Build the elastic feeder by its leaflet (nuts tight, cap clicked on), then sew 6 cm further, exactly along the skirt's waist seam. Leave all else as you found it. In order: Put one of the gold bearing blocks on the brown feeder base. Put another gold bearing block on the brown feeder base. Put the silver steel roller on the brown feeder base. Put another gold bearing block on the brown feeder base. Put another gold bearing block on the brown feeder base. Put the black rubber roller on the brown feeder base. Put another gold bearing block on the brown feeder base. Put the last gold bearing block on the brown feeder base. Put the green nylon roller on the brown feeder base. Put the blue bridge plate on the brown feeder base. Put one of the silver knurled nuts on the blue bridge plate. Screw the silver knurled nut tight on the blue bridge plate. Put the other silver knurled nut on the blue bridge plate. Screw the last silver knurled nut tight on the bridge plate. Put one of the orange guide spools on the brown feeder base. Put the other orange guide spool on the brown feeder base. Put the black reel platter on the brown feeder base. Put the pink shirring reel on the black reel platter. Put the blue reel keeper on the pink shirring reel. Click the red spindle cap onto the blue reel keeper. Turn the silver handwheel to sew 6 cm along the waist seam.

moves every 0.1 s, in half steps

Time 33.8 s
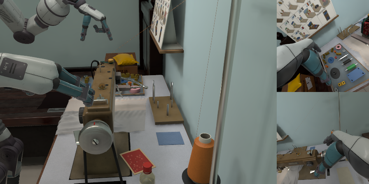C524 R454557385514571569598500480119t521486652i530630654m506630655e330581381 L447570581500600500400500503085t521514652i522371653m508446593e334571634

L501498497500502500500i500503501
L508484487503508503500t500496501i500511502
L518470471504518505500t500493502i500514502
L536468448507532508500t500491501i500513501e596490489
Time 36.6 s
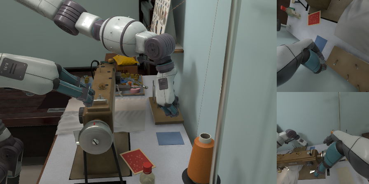C524 R454558385514571569598500480119t521486652i530630654m506630655e330581381 L535617472547579540519447583008t521462653i524422654m508446593e429539536

L506520492
hold
hold
hold
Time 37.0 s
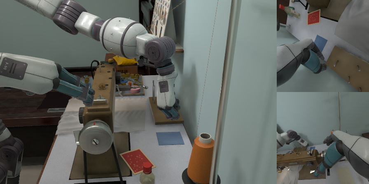C524 R454557385514571569598500480119t521486652i530630654m506630655e330581381 L535618471547579539518448583008t521462653i524422654m508446593e429538534

hold
hold
hold
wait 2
Le506490506
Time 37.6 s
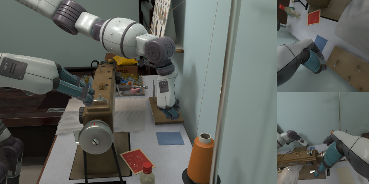C524 R454557385514571569598500480119t521486652i530630654m506630655e330581381 L535618471547579539518448583008t521462653i524422654m508446593e429538534

Le513480513
Le515474512
L500502500e514474510
Le513474508
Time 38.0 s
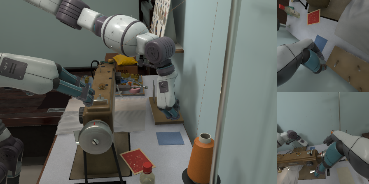C524 R454557385514571569598500480119t521486652i530630654m506630655e330581381 L535618471548579539518448583008t521462653i524422654m508446593e432533536

Le513474508
Le513472506
Le512472504
Le509474503
